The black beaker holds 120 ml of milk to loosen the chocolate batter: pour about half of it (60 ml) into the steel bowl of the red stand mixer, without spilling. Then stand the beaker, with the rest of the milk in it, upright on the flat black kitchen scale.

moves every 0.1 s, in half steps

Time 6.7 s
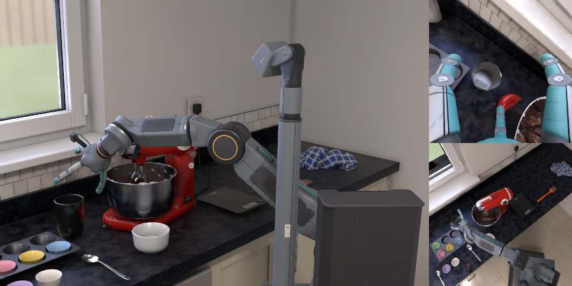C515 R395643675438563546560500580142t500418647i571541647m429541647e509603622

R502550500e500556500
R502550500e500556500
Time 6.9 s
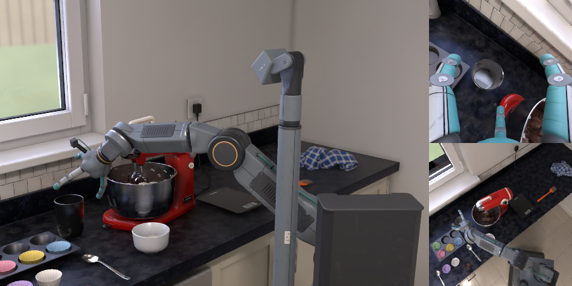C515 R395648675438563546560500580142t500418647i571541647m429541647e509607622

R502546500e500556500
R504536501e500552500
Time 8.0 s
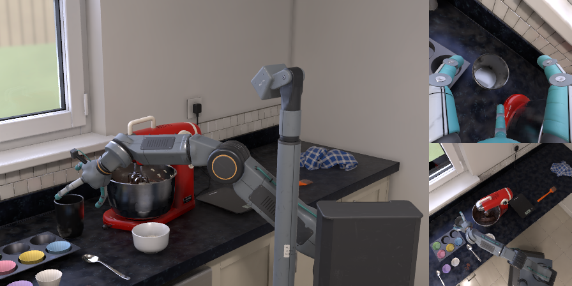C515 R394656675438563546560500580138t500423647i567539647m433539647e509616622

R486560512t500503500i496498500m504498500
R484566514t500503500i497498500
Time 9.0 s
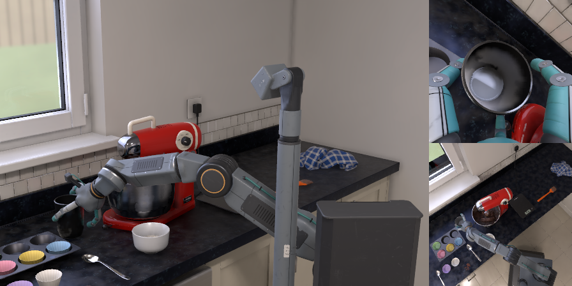C515 R388675679438563546560500580117t500432647i557533647m443533647e502627625

Ri497498500m503498500
Ri497498500m503498500
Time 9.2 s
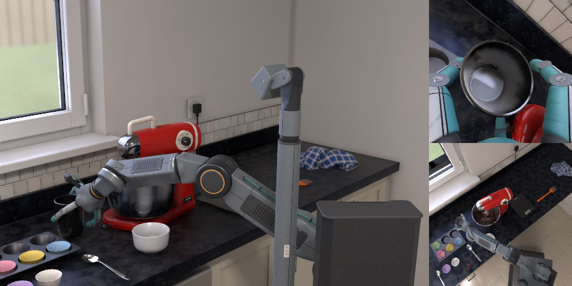C515 R388676679438563546560500580115t500429647i554531647m446531647e501627625

Ri497498500m504498500
Ri496498500
Rm504498500
Ri496498500m504498500
Ri496498500
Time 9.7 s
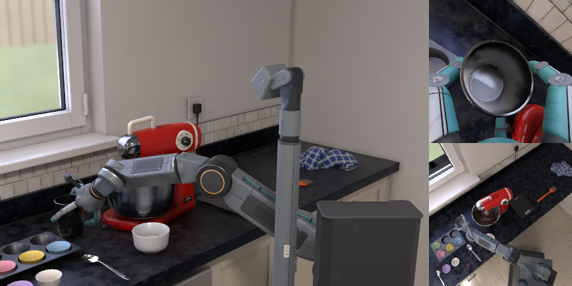C515 R388676679438563546560500580108t500429647i550529647m450529647e501627626

Ri496498500m504498500
Ri496498500m504498500
Ri496498500m504498500
Ri496498500m504498500
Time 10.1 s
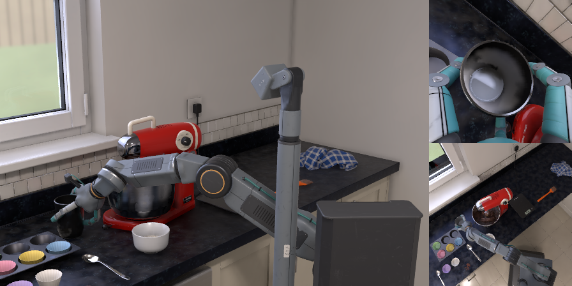C515 R388676679438563546560500580103t500429647i546527647m454527647e501627625

Ri496498500m504498500
Ri496498500m504497500
Ri496497500m499500500
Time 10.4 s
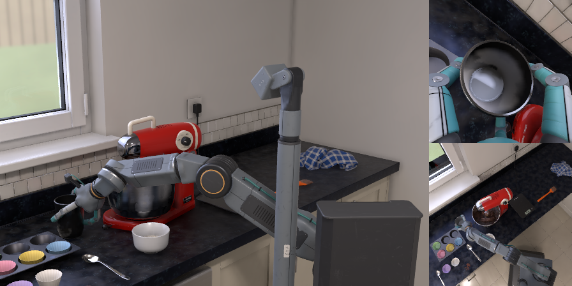C515 R388676679438563546560500580100t500429647i543525647m455526647e501627626

Ri496497500
Rt500512500i496497499m505497499
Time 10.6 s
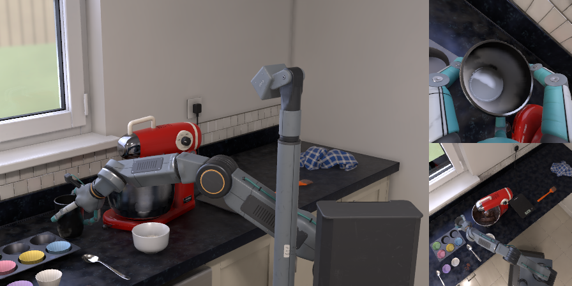C515 R388675679438563546560500580099t500429647i542524647m455526647e501627626

Rt500523500i484491497m518490497
Rt500532498i472484492m530482492
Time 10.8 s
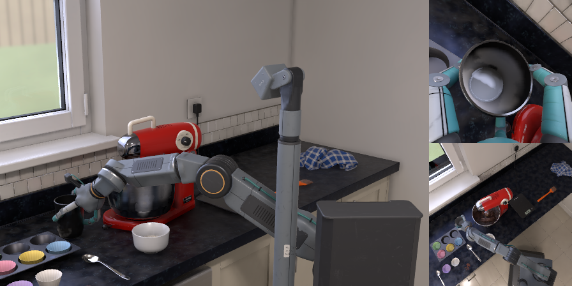C515 R388676679438563546560500580091t500436647i540523646m457525646e501627626

Rt500533496i466480487m536478487
Rt500531497i468479488m534477488
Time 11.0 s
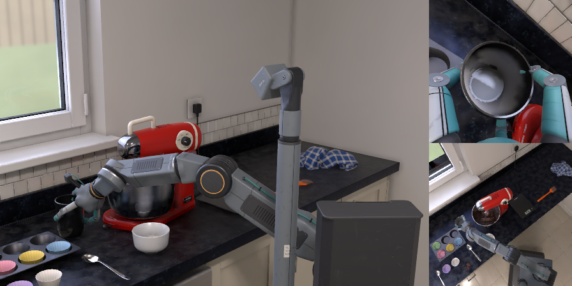C515 R388675679438563546560500580086t500440646i537524646m460526646e501627625

hold
hold
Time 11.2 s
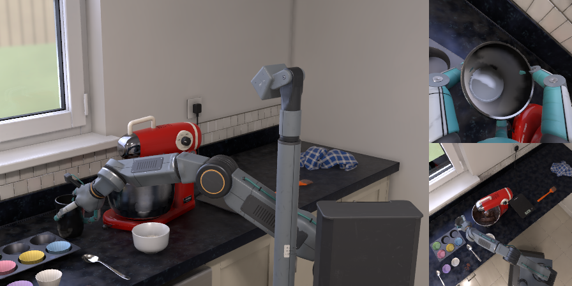C515 R388675679438564546560500580085t500440646i536525645m460527646e501627625

R502498500502500502500i470477488m532476488
R502492498
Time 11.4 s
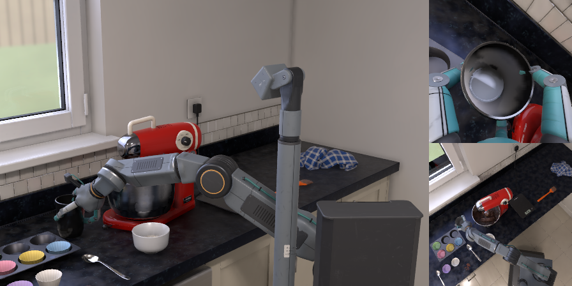C515 R388675679438564546560500580085t500440646i536524645m460526646e501627625

R503482496
R507462491
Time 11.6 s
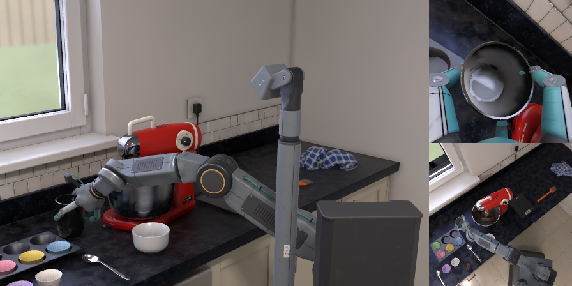C515 R388675679438563547560500580084t500439646i536525645m463526646e502627625

R513442484i471477488m528476488
R526418476i473476488m526476489
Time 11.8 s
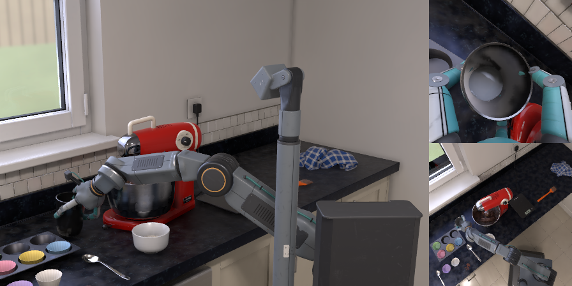C515 R389672678438563547560500580083t500439646i535525645m464526646e503625624

R540402468500500500500
R557392462
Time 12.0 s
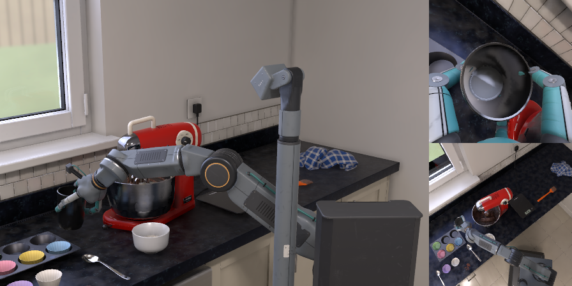C515 R391665676438563547560500580083t500439646i534524645m464525646e505621623

R573388459500500498500i474475489
R586388457498500498500
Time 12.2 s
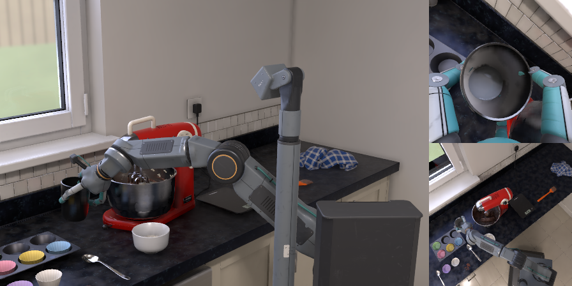C515 R396656673438563547560499580083t500439646i534524645m464525646e511614620

R594390454499500496500
R600392455
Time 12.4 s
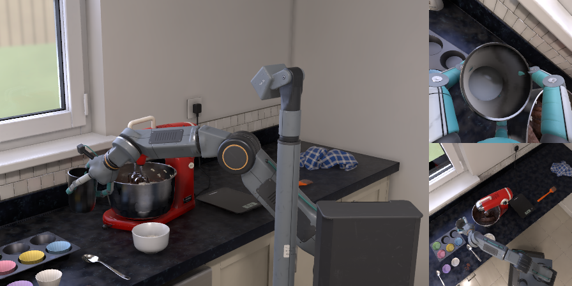C515 R403648669438563547560499580083t500439646i534524645m464525646e517606618

R602394455499500496500
R607404464499502496500i475475489m525476489
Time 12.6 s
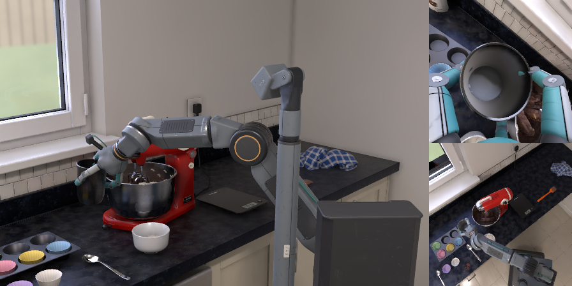C515 R409642667439564547560499580083t500439646i534524645m464525646e525600615

R607416475499502496500
R601434490499502494500
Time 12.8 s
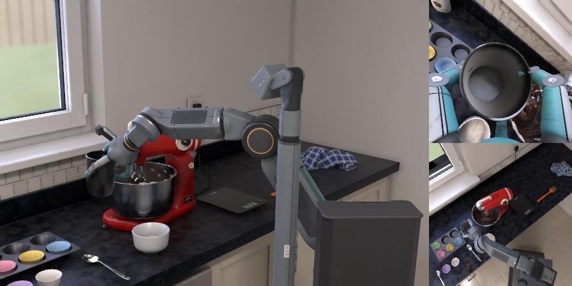C515 R419633663440565547560498580083t500438646i534524645m463525646e533595613

R589452500
R570470507499500494500i476475489m524476489
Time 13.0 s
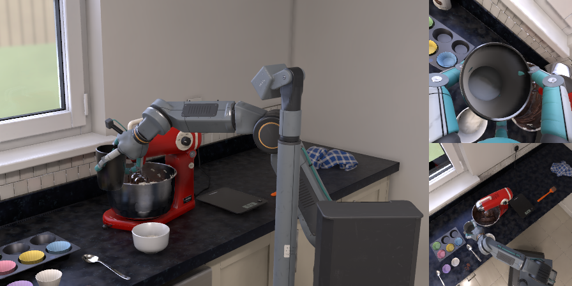C515 R426629663441566547560497580083t500438646i534524645m463525646e539591611

R551484508
R531492507
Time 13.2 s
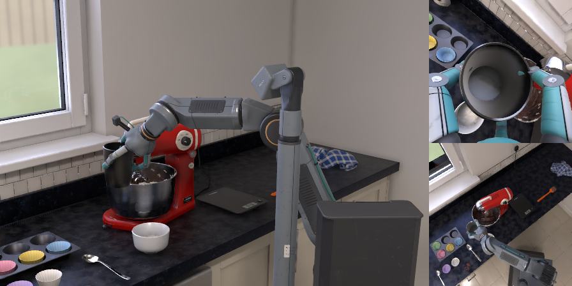C515 R431627664442567547560496580083t500438646i535523645m463525646e543590611

Ri477475490m523476490
R508496501498502500500
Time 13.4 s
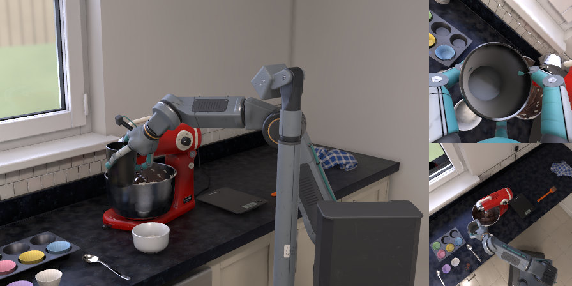C515 R432627664442567547560496580083t500438646i535523645m463525646e544589611

R504496501
hold
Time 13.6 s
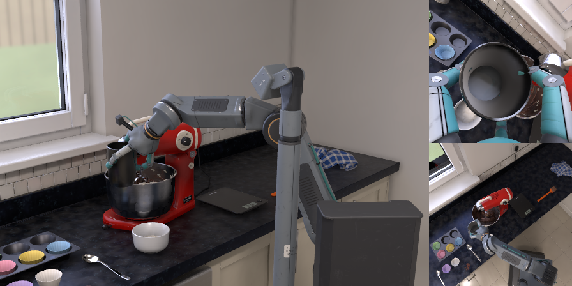C515 R433627664442567547560496580083t500438646i535523645m463524646e544589611

Ri478474489
Rt500531498i479475491m521477491
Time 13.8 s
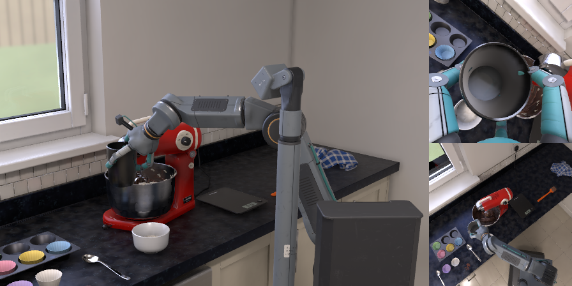C515 R433627664442567547560496580083t500438646i535523645m463524646e544589611

R504496501493500503500t500529498i481476491m519478492
R502494500485498508500t500528499i482476493m517479493
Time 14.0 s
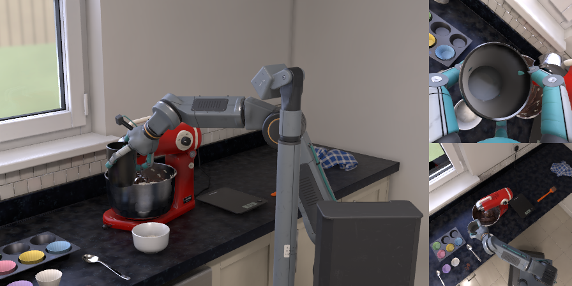C515 R433627664442567546560497580083t500438646i535523645m463524646e544589611

R502494502473498514500t500527499i484477493m516479494
R503492505467498519500t500527499m515480494
